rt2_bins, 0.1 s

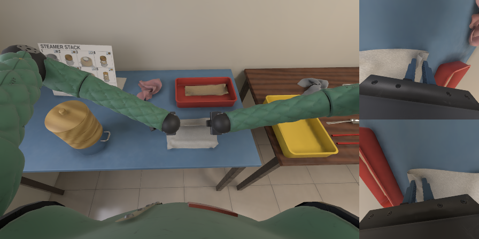R 611 -174 26, 54 2 -84, -84 -2 -54, 17. L 609 44 27, 55 1 -84, 84 2 55, 17. Base. Head 0 55. Camera 136 -2 753, 57 0 -82, 0 -100 0

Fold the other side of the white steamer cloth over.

0 127 128 129 128 128 128 197 127 128 129 128 128 128 197 128 128 128 128 128
